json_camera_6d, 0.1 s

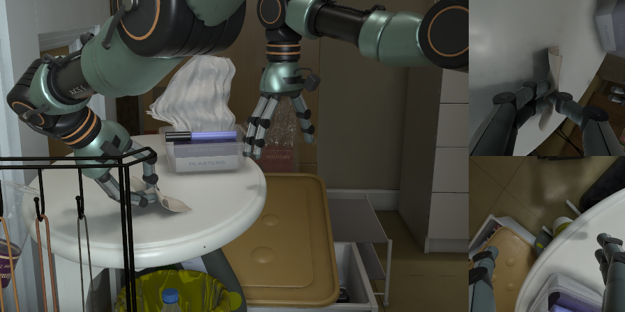R 86 -24 1033, 1 96 26, -75 18 -64, 126, tips 0 -75 146, 12 74 147, -12 74 147. L -138 57 908, 50 60 62, 56 -78 30, 0, tips 0 8 145, 12 -3 147, -12 -4 146. Camera 973, 0 -96 -27
{"right": {"position": [0.086, -0.024, 1.033], "rotation": [0.665, 0.194, -0.721, -0.746, 0.180, -0.641], "gripper": 0.126, "thumb": [0.000, -0.075, 0.146], "index": [0.012, 0.074, 0.147], "middle": [-0.012, 0.074, 0.147]}, "left": {"position": [-0.138, 0.057, 0.908], "rotation": [-0.664, -0.196, 0.722, 0.555, -0.776, 0.300], "gripper": 0.000, "thumb": [0.000, 0.008, 0.145], "index": [0.012, -0.003, 0.147], "middle": [-0.012, -0.004, 0.146]}}

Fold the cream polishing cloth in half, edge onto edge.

{"right": {"position": [0.086, -0.024, 1.033], "rotation": [0.665, 0.194, -0.721, -0.746, 0.180, -0.641], "gripper": 0.126, "thumb": [0.000, -0.075, 0.146], "index": [0.012, 0.074, 0.147], "middle": [-0.012, 0.074, 0.147]}, "left": {"position": [-0.145, 0.060, 0.903], "rotation": [-0.664, -0.193, 0.723, 0.550, -0.781, 0.296], "gripper": 0.000, "thumb": [0.000, 0.000, 0.141], "index": [0.012, 0.002, 0.144], "middle": [-0.012, 0.002, 0.143]}}
